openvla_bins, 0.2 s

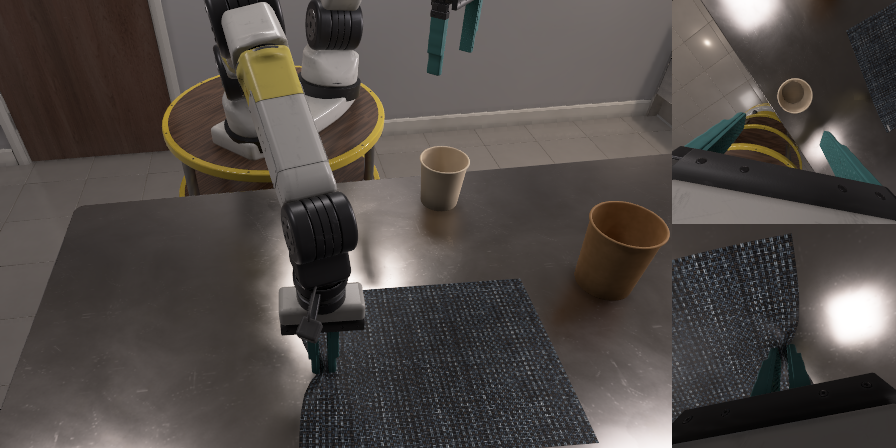R -18 204 785, 1 76 64, -100 6 -6, 12. L 204 -298 938, 0 76 65, -60 52 -61, 110. Camera 1577, -1 -76 -65

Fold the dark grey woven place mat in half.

129 128 127 128 128 128 14 128 128 128 128 128 128 255
